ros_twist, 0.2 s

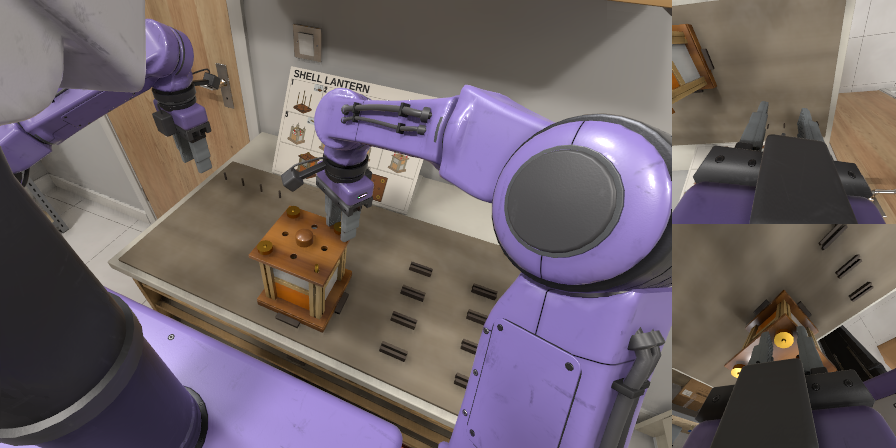R 445 14 184, 0 0 -100, -53 -85 0, 36. L 461 344 217, 0 0 -100, 28 96 0, 44. Base. Camera 39 -136 626, 65 26 -71, 40 -92 3

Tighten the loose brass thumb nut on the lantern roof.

right_twist: {linear: {x: -0.002, y: 0.001, z: -0.001}, angular: {x: 0.00, y: 0.00, z: 1.95}}
right_gripper: {position: 0.036}
left_twist: {linear: {x: 0.000, y: 0.000, z: 0.000}, angular: {x: 0.00, y: 0.00, z: 0.00}}
left_gripper: {position: 0.044}
cmd_vel: {linear: {x: 0.000, y: 0.000}, angular: {z: 0.00}}
